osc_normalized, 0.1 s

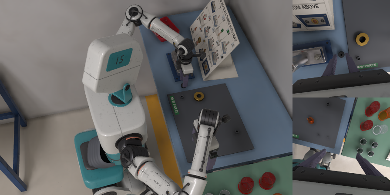R 320 -300 173, 0 0 -100, 0 -100 0, 128. L 437 171 34, 0 0 -100, -12 -99 0, 36. Base. Camera -43 -844 1425, 15 57 -81, 95 -32 -4

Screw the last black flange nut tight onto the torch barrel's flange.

[0.000, 0.000, 0.000, 0.000, 0.000, 0.000, -1.00, -0.001, 0.000, -0.006, 0.000, 0.000, 0.000, 0.43, 0.000, 0.000, 0.000]
